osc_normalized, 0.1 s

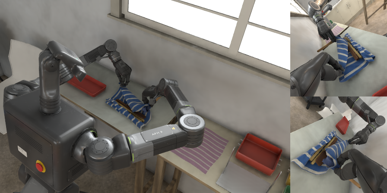R 572 -85 848, 22 0 -98, 5 100 1, 4, tips 16 39 124, 25 58 125, 8 57 125, -10 42 56, -22 42 51. L 619 139 846, 0 -7 -100, 10 99 -7, 0, tips 13 -45 124, 25 -51 126, 7 -54 127, -10 -43 56, -22 -42 51. Base. Camera -319 -608 1757, 65 41 -64, 58 -81 7

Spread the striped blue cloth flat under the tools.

[0.007, -0.009, -0.006, 0.000, 0.000, 0.000, 1.00, -0.003, 0.010, -0.005, 0.000, 0.000, 0.000, 0.001, -0.010, 0.001, 0.000, 0.000, 0.000, 0.000, 0.000, 0.000, 0.012, -0.002, -0.007, 0.000, 0.000, 0.000, 1.00, 0.000, 0.000, 0.000, 0.000, 0.000, 0.000, 0.000, 0.000, 0.000, 0.000, 0.000, 0.000, 0.000, 0.000, 0.000, 0.000, 0.000, 0.000]
